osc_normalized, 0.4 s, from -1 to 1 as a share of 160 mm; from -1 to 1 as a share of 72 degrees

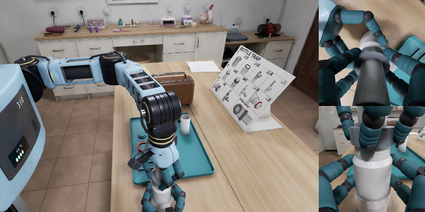R 451 -74 91, -2 100 0, 100 2 0, 46, tips 19 -30 130, 19 32 131, -19 32 131, -19 -30 131. L 451 -74 149, 0 0 -100, -55 83 0, 30, tips 19 23 130, 19 -23 130, -19 -24 130, -19 23 130. Base. Camera 398 -419 608, 12 83 -55, 99 -15 -1

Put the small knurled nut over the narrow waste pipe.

[0.000, 0.000, 0.000, 0.000, 0.000, 0.000, 0.30, 0.000, -0.148, 0.045, 0.000, 0.239, 0.087, 0.000, 0.238, 0.087, 0.000, -0.223, 0.084, 0.000, 0.000, 0.000, 0.001, 0.001, -0.002, 0.73, 0.000, 0.000, 0.000, 0.000, 0.000, 0.000, 0.000, 0.000, 0.000, 0.000, 0.000, 0.000, 0.000, 0.000, 0.000]
